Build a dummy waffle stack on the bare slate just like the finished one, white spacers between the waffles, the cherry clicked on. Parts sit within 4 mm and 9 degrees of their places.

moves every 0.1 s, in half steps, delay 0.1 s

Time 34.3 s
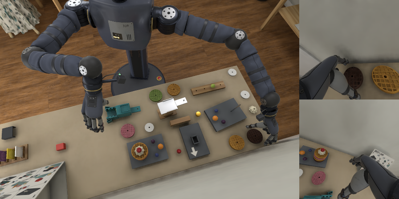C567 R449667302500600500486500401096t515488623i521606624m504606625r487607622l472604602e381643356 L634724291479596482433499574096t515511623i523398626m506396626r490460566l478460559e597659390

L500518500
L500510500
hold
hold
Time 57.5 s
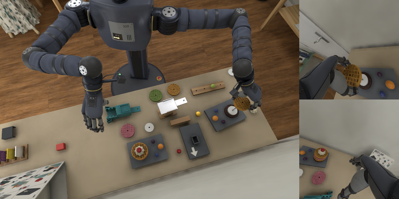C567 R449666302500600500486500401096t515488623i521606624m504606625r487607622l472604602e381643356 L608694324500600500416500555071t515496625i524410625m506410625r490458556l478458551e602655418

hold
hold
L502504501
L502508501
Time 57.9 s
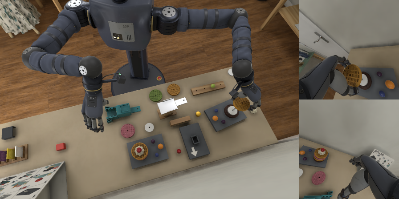C567 R449666302500600500486500401096t515488623i521606624m504606625r487607622l472604602e381643356 L608694324500600500416500555071t516496625i524410625m506410625r490457556l478458551e602655418

L502510501
L500510500
L500508500
L500508500
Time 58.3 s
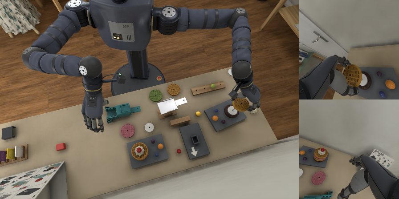C567 R449667302500600500486500401096t515488623i521606624m504606625r487607622l472604602e381643356 L608697324500600500416499555071t516496625i524410625m506410625r490457556l478458551e602655418

hold
hold
hold
L499518502
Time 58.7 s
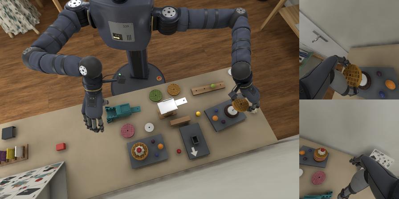C567 R449667302500600500486500401096t515488623i521606624m504606625r487607622l472604602e381643356 L608697324500600500416500555071t516496625i524410625m506410625r490457556l478458551e602655418

L500538500t500487500
L500556500
L500562500
L499562502
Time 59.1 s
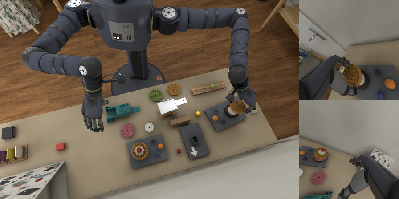C567 R449667302500600500486500401096t515488623i521606624m504606625r487607622l472604602e381643356 L608706324500600500416499555071t515496625i524410625m506410625r490457556l478458551e602655418

L501554503
L502540501
L500526500t500490500i499505500m500504500
L500514500t500496500i500502500m500501500
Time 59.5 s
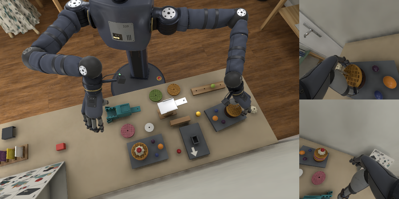C567 R449667302500600500486500401096t515488623i521606624m504606625r487607622l472604602e381643356 L608717324500600500416499555071t516496625i524410625m506411625r490457556l478458551e602654417

Lt500501500i500499500m500499500
Lt500502500i500498500m500497500
Lt500503500i500496500m500496500
Lt500504500i500495500m500495500
Lt500508500i500491500m500491500r500501502l500500503
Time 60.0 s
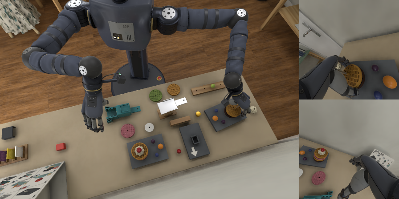C567 R449667302500600500486500401096t515488623i521606624m504606625r487607622l472604602e381643356 L608718324500600500416500555078t516500625i525407625m507407625r490457556l478458551e602654417

Li499493500r500502506l500501503
Lr500501504l501502506
Ll500501503
Lt500501500r500502503l500500503
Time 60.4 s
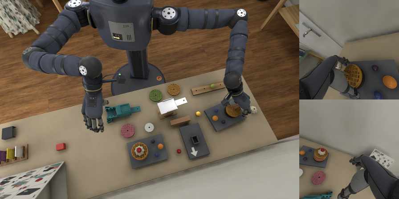C567 R449667302500600500486500401096t515488623i521606624m504606625r487607622l472604602e381643356 L608718324500600500416500555093t515507625i524399625m507399625r490459561l479460556e602654417

Lr500502504l500500502
hold
Lr500500502
Ll500500501
L500494500r500499501
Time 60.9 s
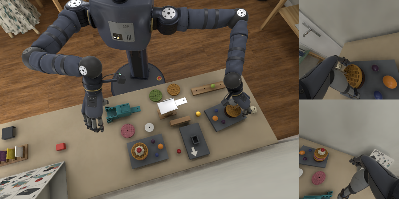C567 R449667302500600500486500401096t515488623i521606624m504606625r487607622l472604602e381643356 L608718324500600500416500555094t515508624i524399625m507399625r490460565l478460558e602654417

L500472500
L502444501l501501501
Re498500499 L500414500e499506508
L494400498t500499500i500501500
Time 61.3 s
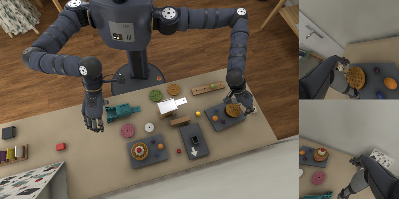C567 R449667302500600500486500401096t515488623i521606624m504606625r487607622l472604602e381643356 L609710324500600500416500555094t515508624i524399625m507399625r490460566l479461559e602654418

L479416492500510500500
L463448486500522500500
L446474478500532500500t500495501i500502501m500503500l500500499
L439494475500538500500t500498500i500502500l499500500
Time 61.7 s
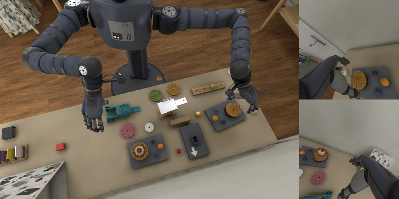C567 R449667302500600500486500401096t515488623i521606624m504606625r487607622l472604602e381643356 L603694322500600499422500563092t515507624i524400625m507399625r490460566l479461560e602655417

L435502475500538500500t500496501i500502500m500501500l500500499
L435502475500538500500t499500500m500502500l500500501
L435502475500540500500t500498500l501500500
L435502475500540500500t500493501i500502501m500505500r500500498l500499498
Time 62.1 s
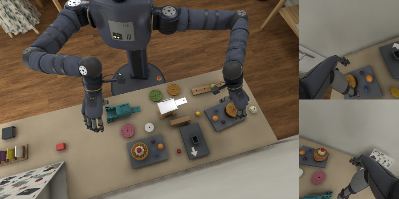C567 R449666302500600500486500401096t515488623i521606624m504606625r487607622l472604602e381643356 L589694316500600500443500582086t515503625i523402626m507402625r490460566l479461559e602655414

L434502477500540500500t500502500i501500500m500501500r500500501l501500500
L433504479499540502500t500498500i500503500m500502500r500500499l500500499
L434504481499538502500t500502499i500500499r500500501l500500501
L436502482500538500500t500501500i500499500m500502500
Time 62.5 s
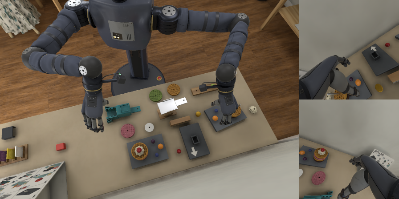C567 R449667302500600500486500401096t515488623i521606624m504606625r487607622l472604602e381643356 L575695312500600500470500595082t515501626i524404626m506405625r490460565l479461559e602654409

L436500482500540500500t500496501i500502501m500505500r500500499l500500499
L435500484499540502500t500499499i500504500m500502500r500500501l500500501
L437500485499538502500t500500499i500503500
L438500487500538500500t500502498i500501499r500500501
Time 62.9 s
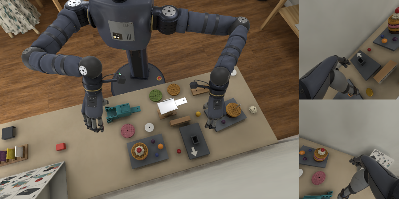C567 R449667302500600500486500401096t515488623i521606624m504606625r487607622l472604602e381643356 L561695308500600500499500600076t515499626i524407626m506408625r490460565l479461559e601654403

L434500488500540500500t500503500i500498500m500501500
L428500488500540500500t500496501i500501500m500503500r500500499l500500499
L425500489500538500500t500497500m500501500r499500500l501500500
L425500489499538502500t500496500m500501500r500500499l500500499
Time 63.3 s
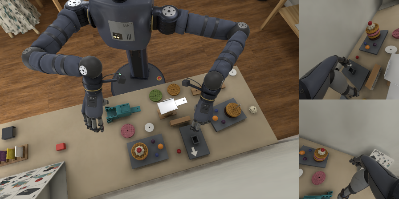C567 R449667302500600500486500401096t515488623i521606624m504606625r487607622l472604602e381643356 L547695305501600500528499596077t515500625i524407626m506409625r490460566l478461559e599655396

L426502491499540502500t500502499i500501500m500499500r500500501l501500500
Re500502500 L427504494500540500500t500501500m500501500r501500500e483496455
L429504496500538500500t500495500i500502500m500504500r500500499l500500499
L429500496500538500500t500499500i500499500m500501500r499500500l500501500
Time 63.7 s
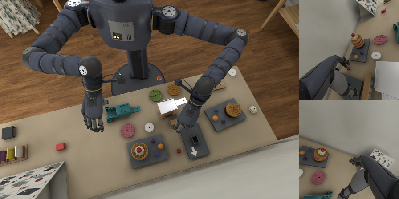C567 R449666302500600500486500401096t515488623i521606624m504606625r487607622l472604602e381643356 L531696303500600500554500584076t515499625i524408626m506410625r490460566l479461559e596655386

L428500498500540500500t500495500i500502500m500502500r500500499l500500499
L430498499499540502500t499500500m500499500r500500501l500500501
L431500502499538502500t500498500i500501500m500501500
L432502504500538500500t500500499i500501500m500499500
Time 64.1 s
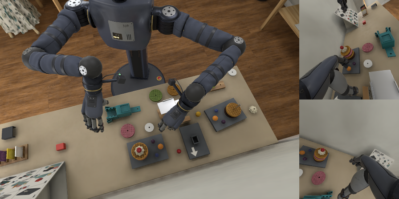C567 R449667302500600500486500401096t515488623i521606624m504606625r487607622l472604602e381643356 L516696303500600500576500565070t515495625i524410626m506411625r490460566l479461559e591655376

L434506505500538500500t500498500m500501500
L437512504500538500500t500493500i500503500m500504499r500500498l500500498e466502455
L443530504500536500500t500499500i500499500m500501500r500500499l501500500e466506459
L452548503500532500500t500502500i500501500m500499500r500500501
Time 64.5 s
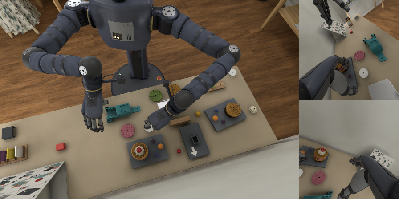C567 R449667302500600500486500401096t515488623i521606624m504606625r487607622l472604602e381643356 L502698304501600500591499540064t515491625i524411626m506414625r490460565l478461559e584656366

L465572502501518503500r500500501l500500501
L479586499501506503500
L492578499
L497554501498500499500
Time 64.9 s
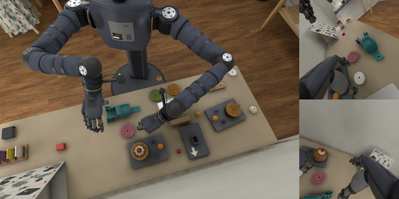C567 R449667302500600500486500401096t515488623i521606624m504606625r487607622l472604602e381643356 L495714304500600501596500529068t515495625i524411626m506412625r490460566l478461560e579662360

L499526502
L499508502
hold
hold
L500514500
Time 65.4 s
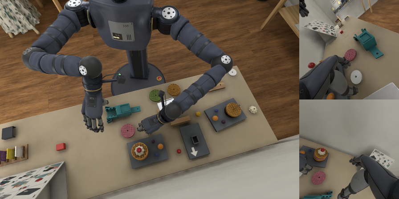C567 R449666302500600500486500401096t515488623i521606624m504606625r487607622l472604602e381643356 L495719304500600500596500529068t515495625i524412626m506412625r490460566l478461560e578665360

L499528502
L499536504
L499532502e496506499
L497526501e497502497
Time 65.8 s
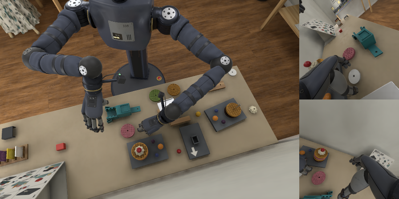C567 R449667302500600500486500401096t515488623i521606624m504606625r487607622l472604602e381643356 L495724304500600500596500529068t515495625i524412626m506412625r490460566l478461560e578667361

L497518501
L500510500
hold
hold
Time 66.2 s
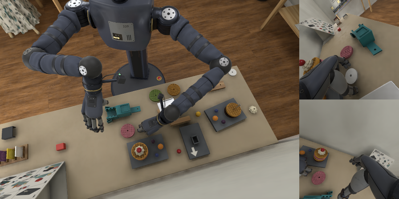C567 R449666302500600500486500401096t515488623i521606624m504606625r487607622l472604602e381644356 L495728304500600500596500529068t515495625i524412626m506412625r490460566l478461560e577667360

Lt500497500i500503500m500504501
Lt500489500i500511500m500512500
hold
Lt500490500i500511500m500512500
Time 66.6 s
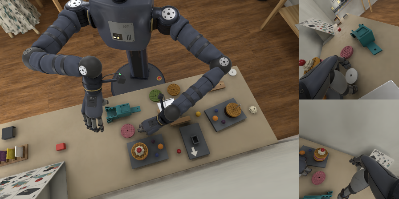C567 R449666302500600500486500401096t515488623i521606624m504606625r487607622l472604602e381644356 L495728304500600500596500529056t515489625i524418626m507418625r490460566l478461560e577667360

Lt500497500i500501500m500501500
Lt500495499i500501499m500501499r500500498l501500498
Lt500494499i500501499m500501499r500500497
L498498499r500500497l501500497
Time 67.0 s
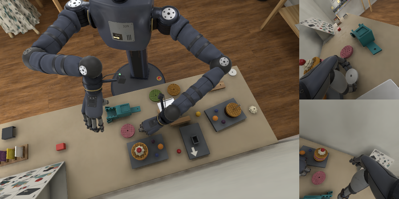C567 R449667302500600500486500401096t515488623i521606624m504606625r487607622l472604602e381644356 L495728304500600500596500529046t515485624i524423625m507424625r490460565l479461559e578667360

L498480499i500502500r500500497
L498454499i500502500m500502500l500500498
L499426502r500499498l500499498
L502406505m500503500
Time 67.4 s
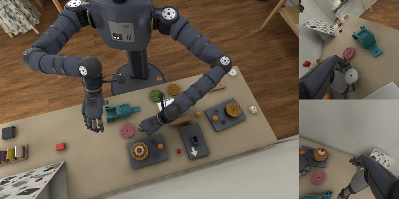C567 R449667302500600500486500401096t515488623i521606624m504606625r487607622l472604602e381644356 L495722304500600500596500529045t515484624i524424625m507424625r490460562l479461556e578666360

L513396501500498500500i500503500
L527402495500492500500e515460512
Re497492501 L552424494502480501500e528464528
L573448494502470501500
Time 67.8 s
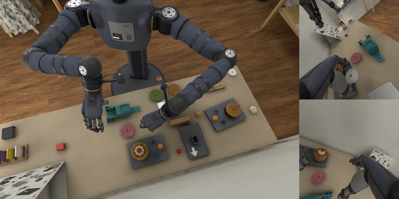C567 R449667302500600500486500401096t515488623i521606624m504606625r487607622l472604602e381644356 L499701304500600499594500534044t515484624i524425625m507425625r490459561l479460555e580658362

L591470496500464500500
L601484500500462500500
L604492503500462500500
L605494506501462498500
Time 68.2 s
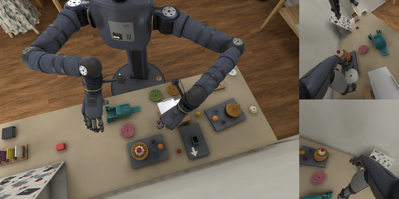C567 R449667302500600500486500401096t515488623i521606624m504606625r487607622l472604602e381643356 L519695303500600500582500557044t515484624i524425625m507425625r490459561l479460555e589655374

L607492506501464498500
L608490509500464500500
L606490513500462500500
L605490516500462500500
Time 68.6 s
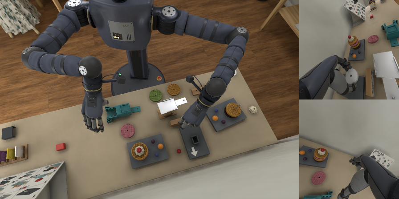C567 R449667302500600500486500401096t515488623i521606624m504606625r487607622l472604602e381643356 L542693305500600500563500578044t515484624i524425625m507425625r490459561l479460555e597655389

L602492517501464498500
L597494520501464498500
L593494520500462500500
L591494520500462500500
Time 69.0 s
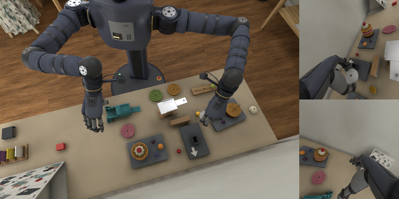C567 R449667302500600500486500401096t515488623i521606624m504606625r487607622l472604602e381643356 L563692309500600500540500592044t515484624i524425625m507425625r490459561l479460555e601654403

L593494525501462498500t501495500i499502500e507504550
L593494531501462498500e506508552
L594490534500462500500e502506550
L596488534500464500500e501502548
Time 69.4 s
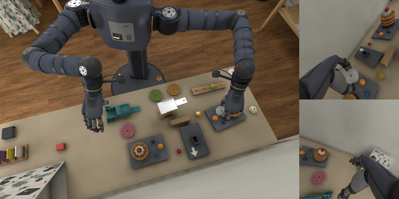C567 R449667302500600500486500401096t515488623i521606624m504606625r487607622l472604602e381643356 L583690315500600500512500599044t516484624i524424626m507425625r490459561l479460555e602655415

L593490535500464500500e501502543
L588494533500464500500
L572506530501470498500
L551516524501480498500
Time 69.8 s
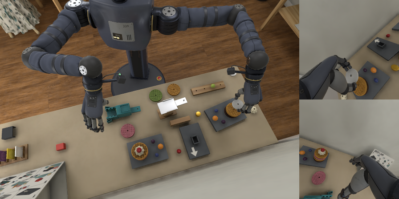C567 R449666302500600500486500401096t515488623i521606624m504606625r487607622l472604602e381643356 L603689322499600500485500599044t516483624i523424626m507425625r490459561l479460555e602655424

L525524512501490498500
L509524504
L500516500
L498506499500500500500
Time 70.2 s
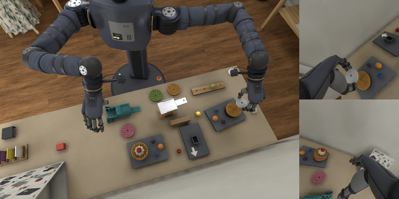C567 R449667302500600500486500401096t515488623i521606624m504606625r487607622l472604602e381643356 L608694324500600500479500598044t516483624i523424626m507425625r490459561l479460555e602655428

hold
hold
L500506500
L501512498
L501514498
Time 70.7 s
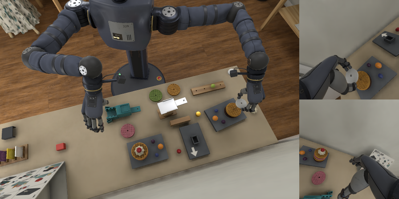C567 R449667302500600500486500401096t515488623i521606624m504606625r487607622l472604602e381643356 L608694324500600500479500598044t516483624i523424626m507425625r490459561l479460555e602655428

L501512498t499496499
L500508500
hold
hold
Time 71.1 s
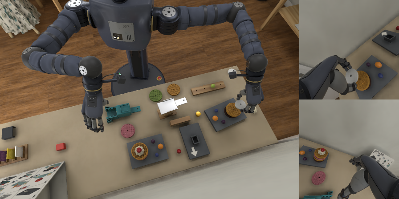C567 R449667302500600500486500401096t515488623i521606624m504606625r487607622l472604602e381643356 L608697324500600500479500598044t515484624i523425626m507425625r490459561l479460555e602655428

hold
L500514500
L500532500
L500548500
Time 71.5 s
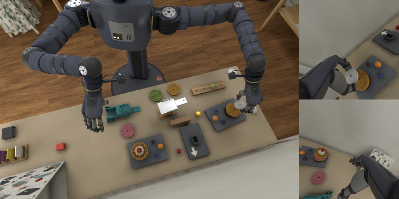C567 R449667302500600500486500401096t515488623i521606624m504606625r487607622l472604602e381643356 L608699324500600500479500598044t515484624i523425626m507425625r490459561l479460555e602655428

L499556502
L499554502
L499546502e501506498
L499534502
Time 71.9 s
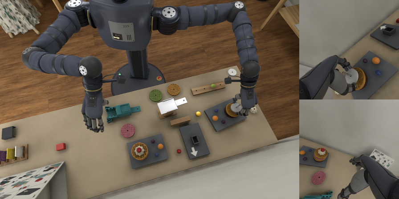C567 R449667302500600500486500401096t515488623i521606624m504606625r487607622l472604602e381643356 L608710324500600500479500598044t515484624i523425626m507425625r490459561l479460555e602654428

L500522500t501497500i500501500
L500510500t500499500m500501500
Lt500501500i500499500m500499500
Lt500502500i500497500m500497500
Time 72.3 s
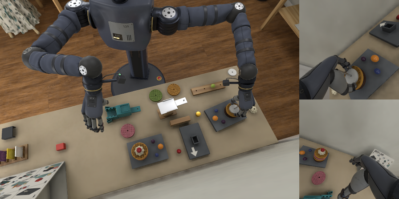C567 R449666302500600500486500401096t515488623i521606624m504606625r487607622l472604602e381643356 L608714324500600500479500598045t515484624i523425626m507425625r490459561l479460555e602655427

Lt500503500i500496500m500496500
Lt500505500i500495500m500495500
Lt500508500i500489500m500491500r500500502l500500502
Li500489500m500492500r500501503
